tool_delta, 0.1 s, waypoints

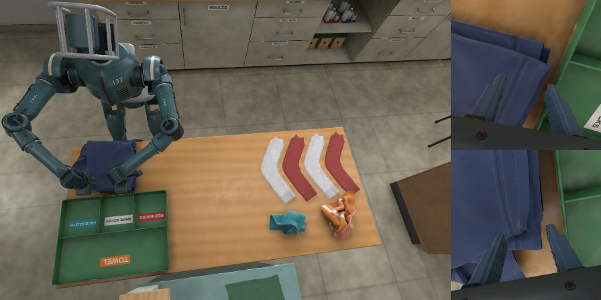R -551 1235 307, -2 99 14, 12 15 -98, 50. L -399 1232 320, -14 98 12, 12 14 -98, 50. Base. Camera 1323, 7 92 38, 100 -8 0

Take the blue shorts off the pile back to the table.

R500501499499500499500 L500500500500499500494 B500500500
